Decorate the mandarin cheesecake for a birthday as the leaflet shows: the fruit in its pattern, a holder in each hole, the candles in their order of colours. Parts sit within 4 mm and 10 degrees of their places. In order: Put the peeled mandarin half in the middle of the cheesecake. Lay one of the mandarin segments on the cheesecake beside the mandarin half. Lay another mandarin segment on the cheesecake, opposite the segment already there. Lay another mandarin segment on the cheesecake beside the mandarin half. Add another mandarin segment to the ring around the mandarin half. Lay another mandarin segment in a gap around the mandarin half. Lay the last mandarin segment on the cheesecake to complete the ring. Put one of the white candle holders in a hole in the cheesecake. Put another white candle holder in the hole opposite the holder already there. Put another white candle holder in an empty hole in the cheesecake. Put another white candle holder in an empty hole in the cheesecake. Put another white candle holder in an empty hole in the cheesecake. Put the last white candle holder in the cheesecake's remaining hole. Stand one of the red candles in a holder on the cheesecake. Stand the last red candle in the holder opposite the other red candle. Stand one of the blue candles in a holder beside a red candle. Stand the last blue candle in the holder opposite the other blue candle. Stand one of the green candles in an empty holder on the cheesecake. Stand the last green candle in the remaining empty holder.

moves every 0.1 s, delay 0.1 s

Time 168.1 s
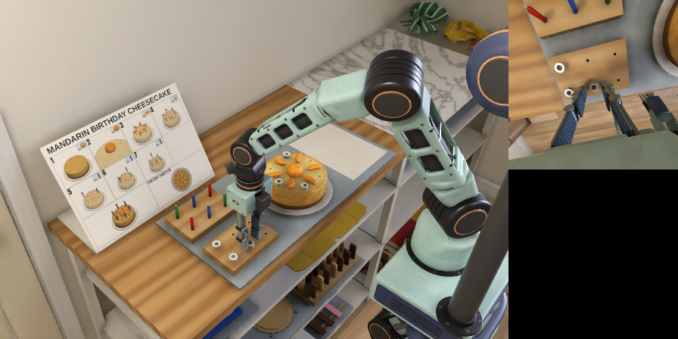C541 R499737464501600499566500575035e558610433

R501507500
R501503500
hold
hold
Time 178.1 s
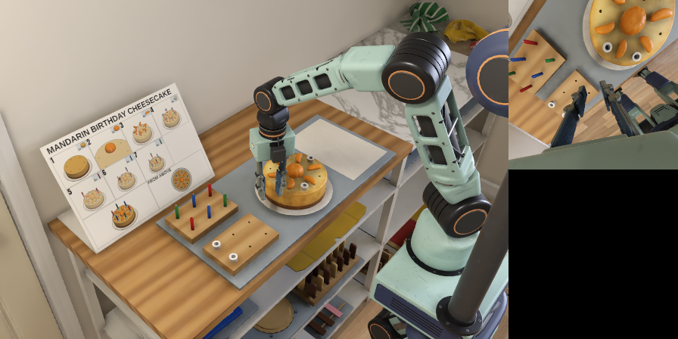C541 R511718486501600499596499528034e567604436

R474500459499514500500e492507479
R472501458499514500500e490509477
R473502459500514500500e490509479
R475505463500512501500e489510481
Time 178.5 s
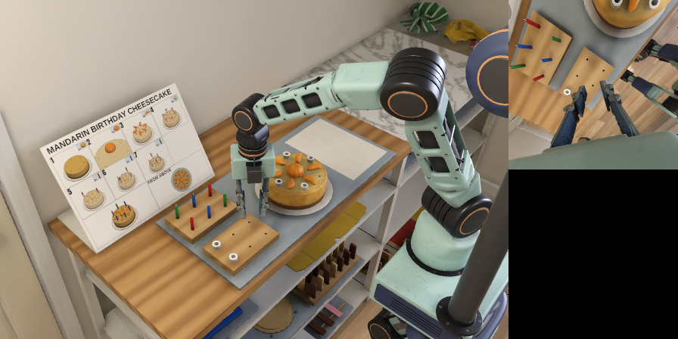C541 R499719468501600499600499506034e564607427

R478511467499510501500
R485521476499509501500
R493530487500507500500
R498531496500504500500
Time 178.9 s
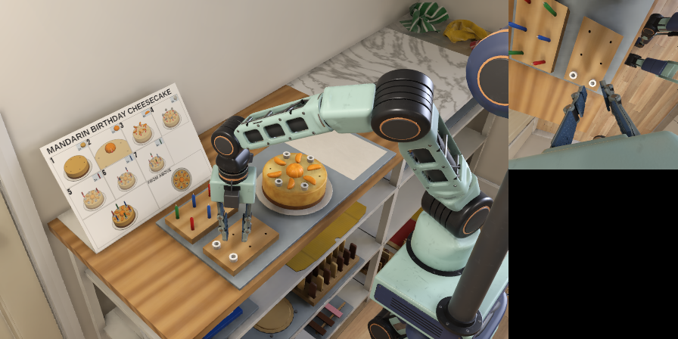C541 R490722455500600499600499491034e558612419

R500527499499502501500
R501521500499501501500
R500517500
R500513500
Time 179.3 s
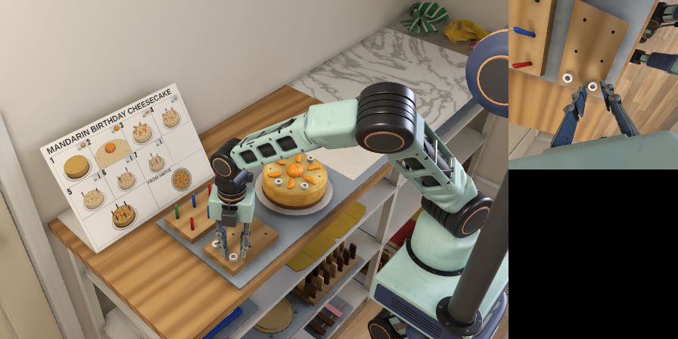C541 R490736453500600498599499485034e553617418

R501508500
R501504500
R500501500
hold
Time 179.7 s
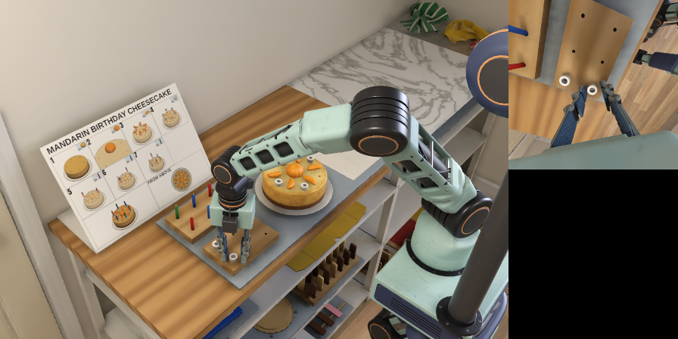C541 R490740453500600498599500485034e551618418

hold
R499500500
R498500500500500500479
hold
hold
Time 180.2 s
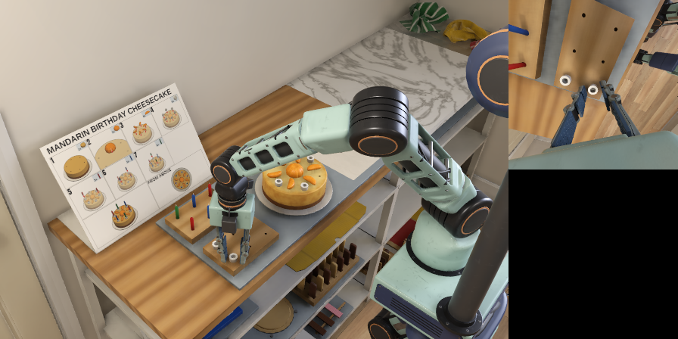C541 R489740453500600498599500485034e551618418

hold
hold
hold
hold
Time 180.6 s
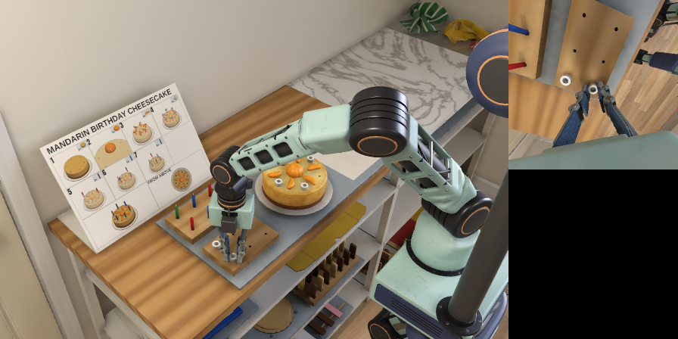C541 R489740453500600498599500485019e551618418

R500500500500500500490
hold
hold
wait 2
R500496500
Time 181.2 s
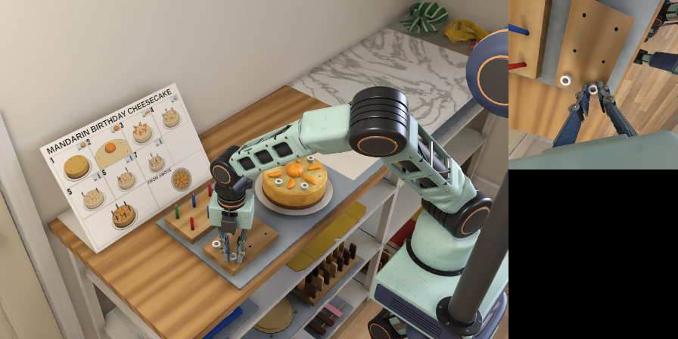C541 R489740453500600498599500485019e551618418

R500491501
R500484501
R500477501
R500470499e513491497
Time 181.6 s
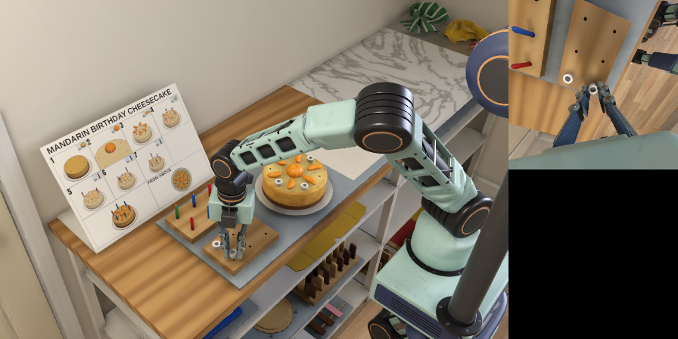C541 R489735453500600498599500485019e552617419

R500466499
R502463504
R507464511
R516475520
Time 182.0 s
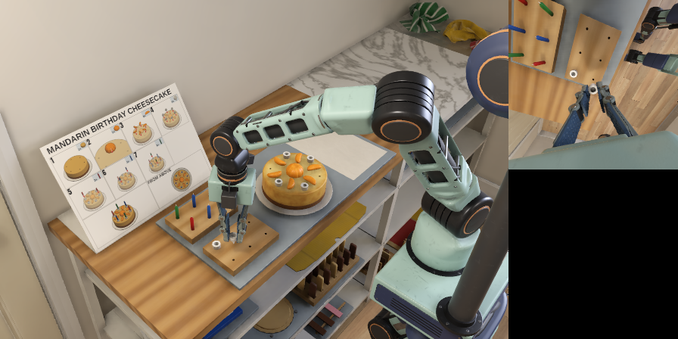C541 R490719454500600498599500485019e559612419

R525489528
R529497533
R530499534
R530499533
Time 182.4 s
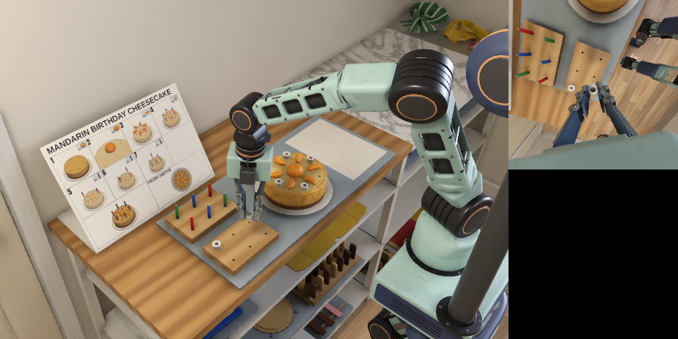C541 R499714465500600498599500485019e567606425

R531499534e511493512
R530500533
R530500533
R529499533
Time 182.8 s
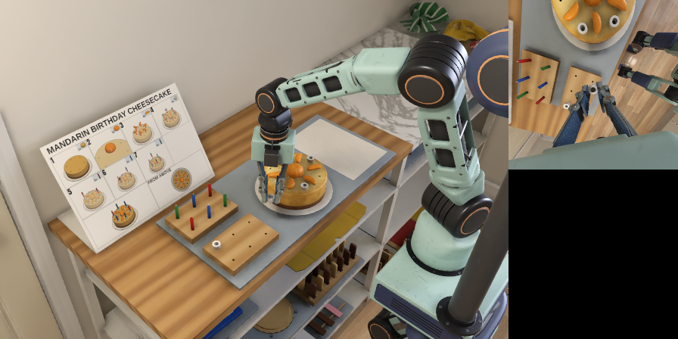C541 R514714481500600498599500485019e572602432

R529499533
R529499532
R530499532
R529499531
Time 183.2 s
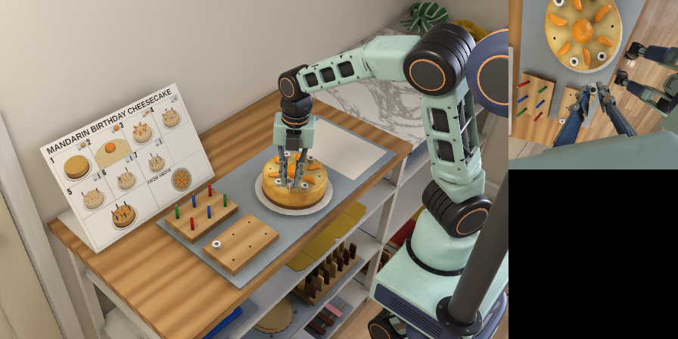C541 R527714495500600498599500485019e576600438

R528499531
R526499529e499501507
R524499526
R521500523
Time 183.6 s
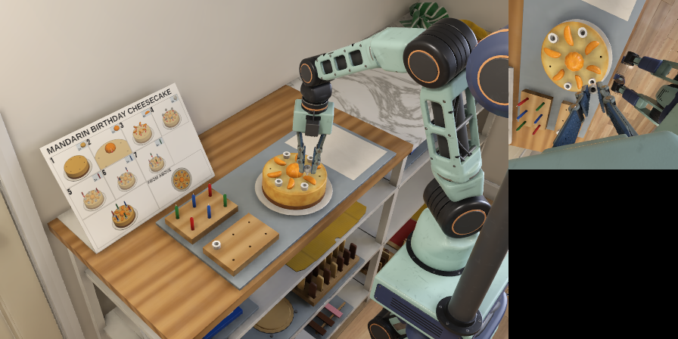C541 R539713508500600498599500485019e578600443

R519501522
R515506518
R512511514
R509515510
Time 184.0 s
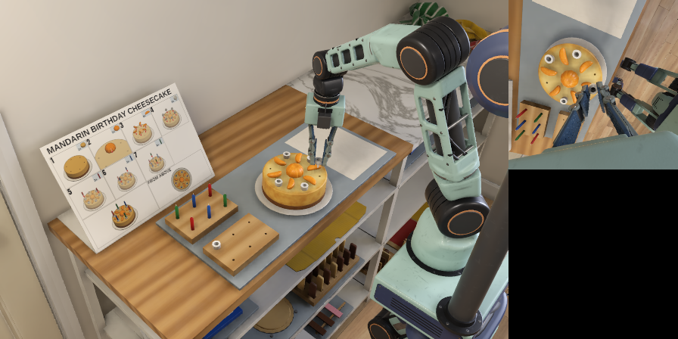C541 R547715517500600498599500485019e576601447

R506515505
R503513502
R500511500
R500508500
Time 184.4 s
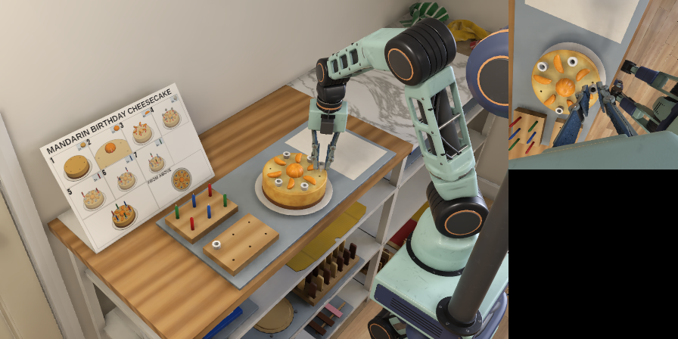C541 R549721519500600498599500485019e572603449

R500505500
R500502500
hold
hold
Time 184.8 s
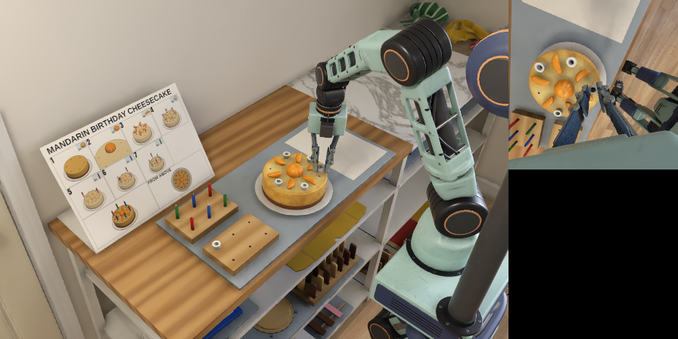C541 R549723519500600498599500485019e570604450

R499502500
R499503500
R499504500
R500505500
R500505500
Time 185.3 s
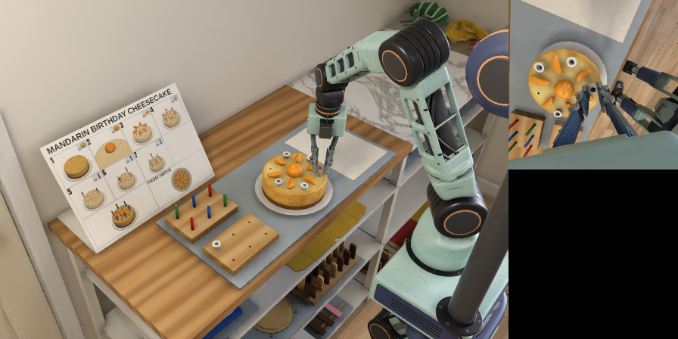C541 R548724519500600498599500485019e569604451

R500505500
hold
hold
hold
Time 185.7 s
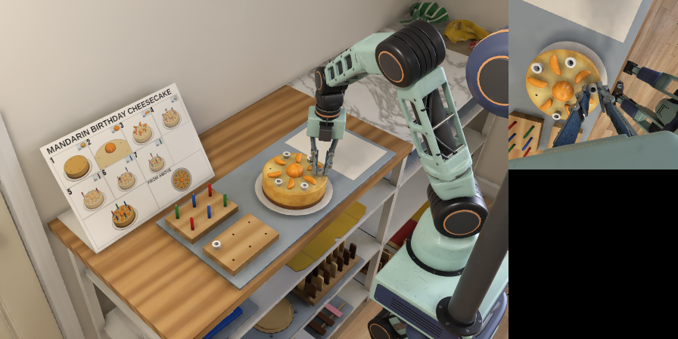C541 R549726519500600498599500485019e568605451

hold
hold
R500500499
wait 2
R500502499
R500504499
R500506499
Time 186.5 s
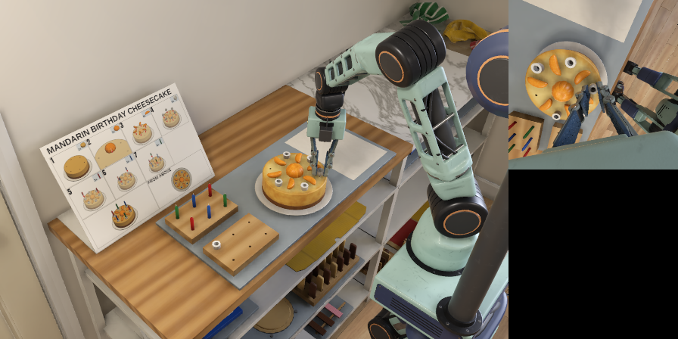C541 R549727519500600499599500485019e568605451

R501506499
R501505499
R500505499
R500505499
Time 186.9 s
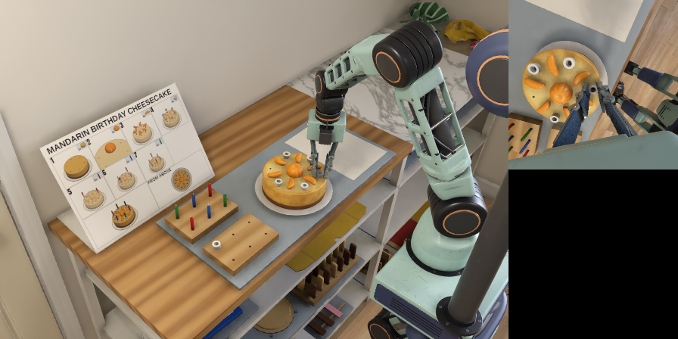C541 R549729519500600499599500485019e567605452

R500505499
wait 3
R499503499
R499502499500500500514
R499501499500500500508
hold
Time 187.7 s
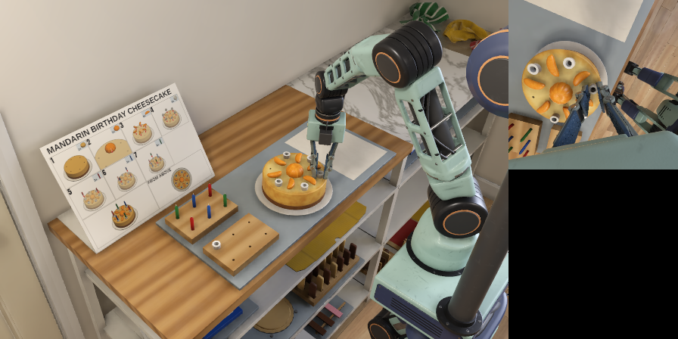C541 R549729519500600499599500485020e567605452

hold
hold
hold
hold
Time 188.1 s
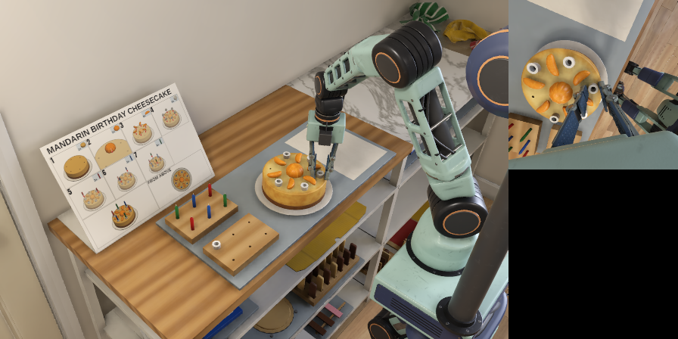C541 R549729519500600499599500485027e567605452

R500494500
R500488500
R497479498
R492474494500500500507e512493488
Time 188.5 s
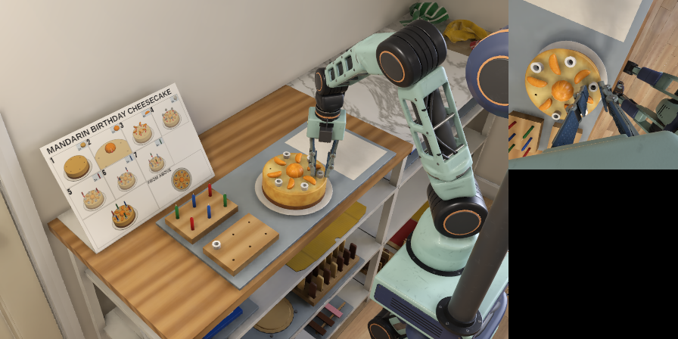C541 R548725519500600499599500485027e569605451

R480478485
R468486476
R462494470
R461499468
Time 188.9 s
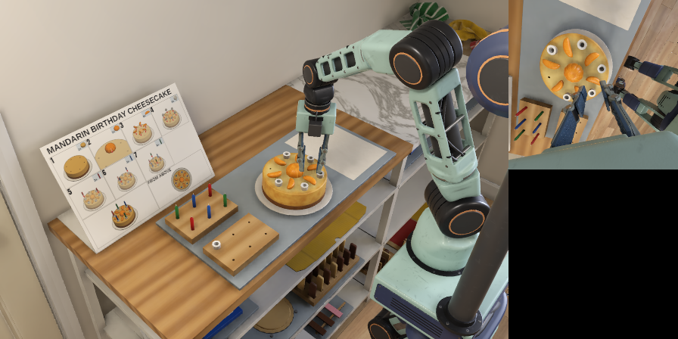C541 R538717511500600499599500485034e573602445

R461502468
R461503469
R461502468e485507484
R461501468
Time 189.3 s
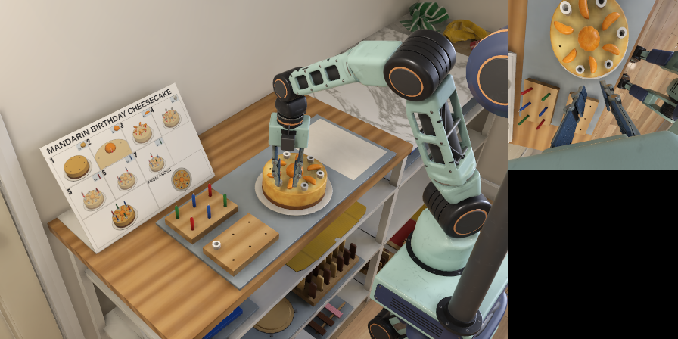C541 R521718497501600499599499485034e569604439

R460501468
R460503467
R461503468
R461502468
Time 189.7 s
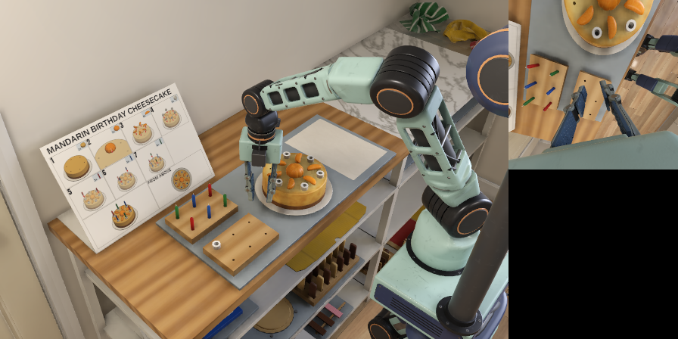C541 R504719483501600499599499485034e562607432

R461501468
R462502469e483515485
R464506470e481517486
R468512473e481518489
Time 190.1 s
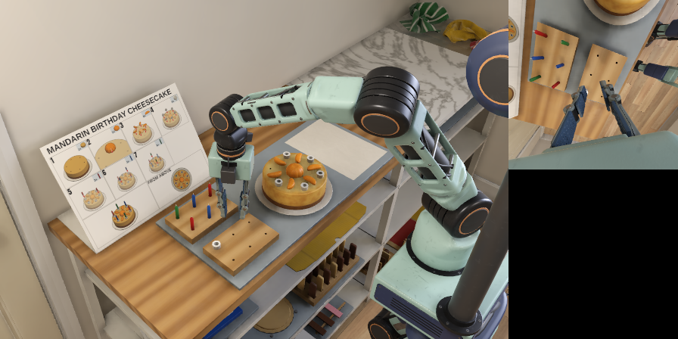C541 R489719471501600499599499485034e554613425

R477522482e482517493
R488530491e484515496
R496531498
R500528500
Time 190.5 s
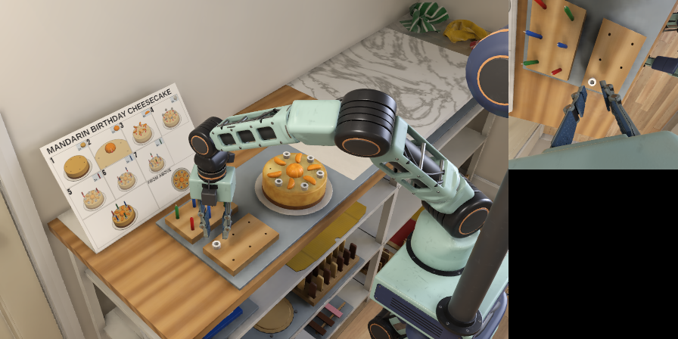C541 R479730463501600499599499485034e546621422

R501521501
R501516501
R500512500
R500508500
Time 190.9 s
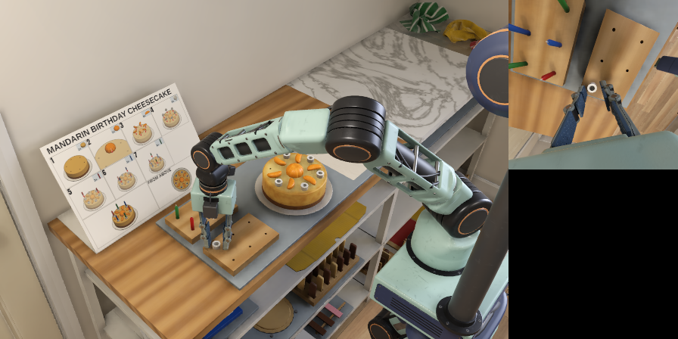C541 R479739463500600499599500485034e543625422

hold
hold
hold
R499500501
R499500502500500500479
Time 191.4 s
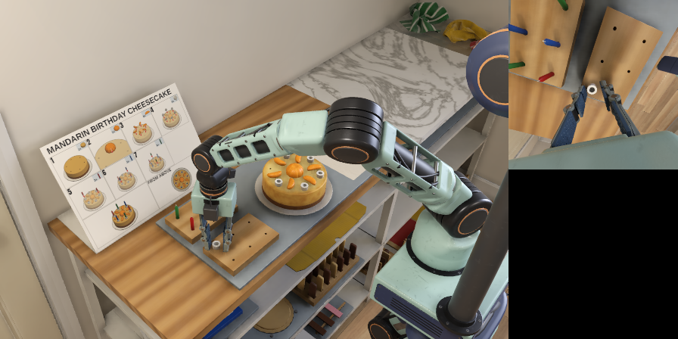C541 R479740463500600499599500485034e542625422

hold
hold
hold
hold
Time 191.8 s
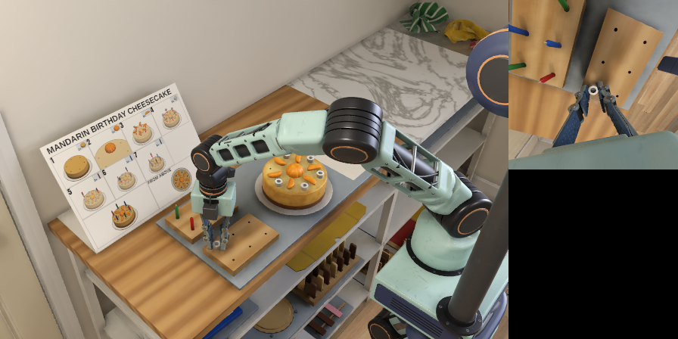C541 R479740463500600499599500485019e542626422

hold
hold
R500500500500500500490
hold
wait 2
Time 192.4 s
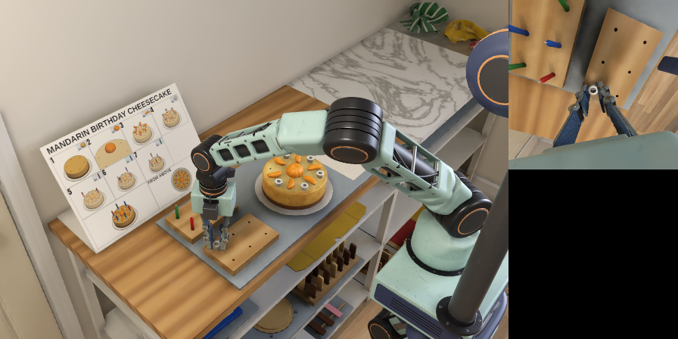C541 R479740463500600499599500485019e542626422

hold
R500496500
R500490500
R500483500
R500476501
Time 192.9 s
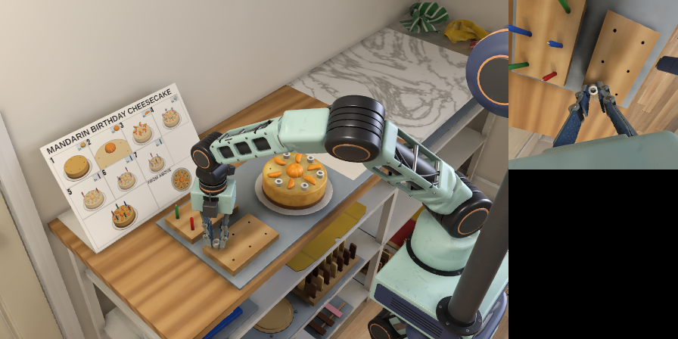C541 R478737463500600499599500485019e543625422

R500469501
R501463501
R504461507e514487502
R509463515e513488506
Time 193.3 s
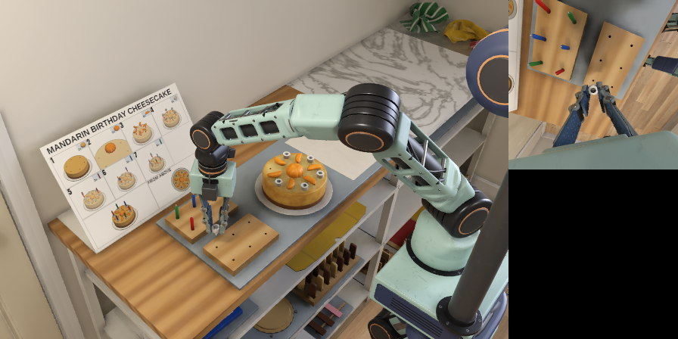C541 R479723464500600499599500485019e548619423

R514475526e510490511
R519490535e505493515
R520498539e502495517
R521500540e501496517
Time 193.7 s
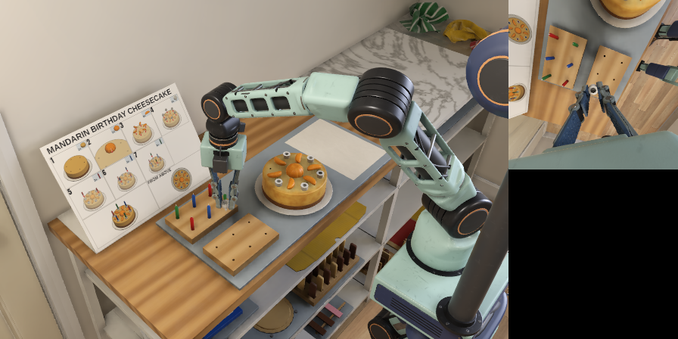C541 R486714476500600499599500485019e552615427

R521500540e501497517
R521499541e501498518
R522499540e501498518
R524499540e501498518
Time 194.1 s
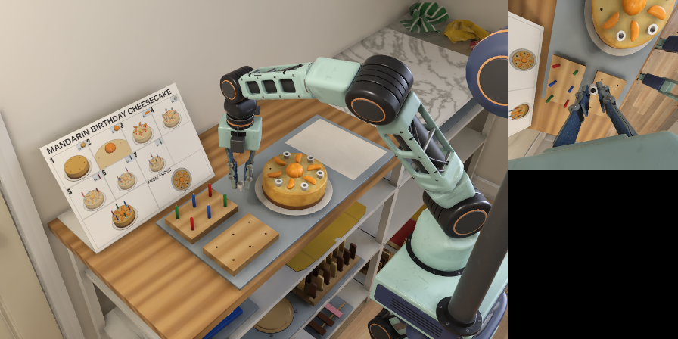C541 R495714494500600498599500485019e553613435

R523499538e500499518
R521499537e499501518
R519500535e498502517
R518500532
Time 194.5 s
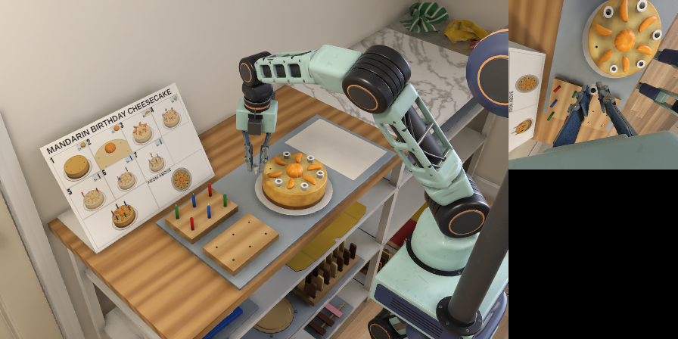C541 R505713510500600498599500485019e553613443

R516501529
R514502526
R512506522
R510510517
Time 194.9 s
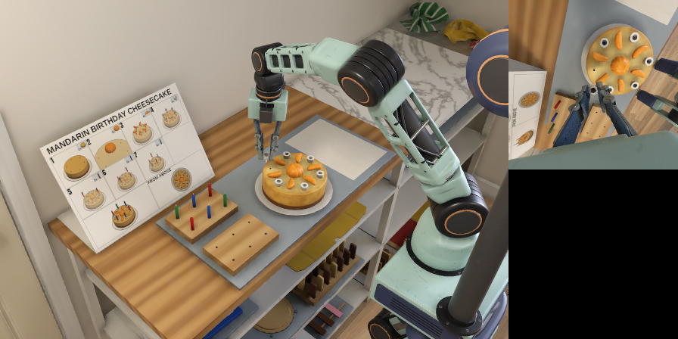C541 R511714522500600498599500485019e553614450

R507514511
R503516506
R501515503
R501511501
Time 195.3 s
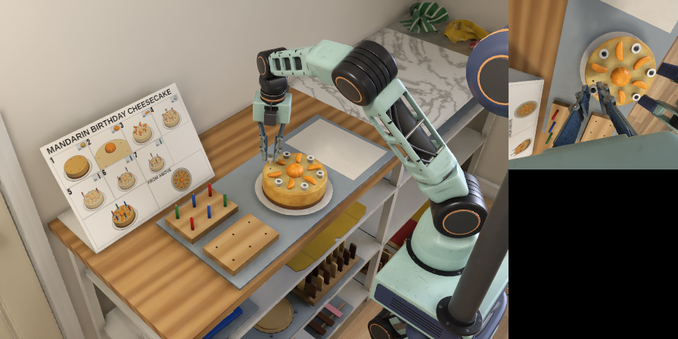C541 R514720527500600499599500485019e551616454

R501508501
R500505500
R500503500
hold
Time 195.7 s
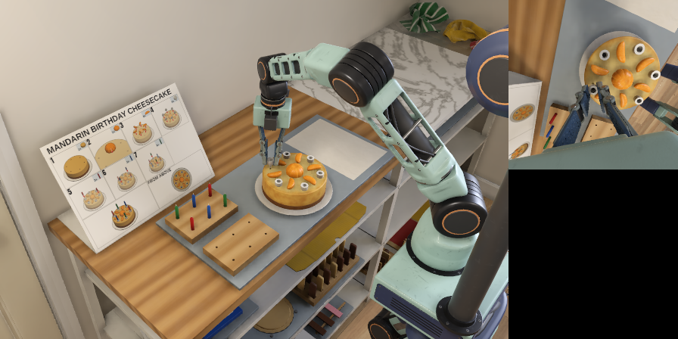C541 R514723527500600499599500485019e549617455

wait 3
R501500501
R501501501
R500501501
hold
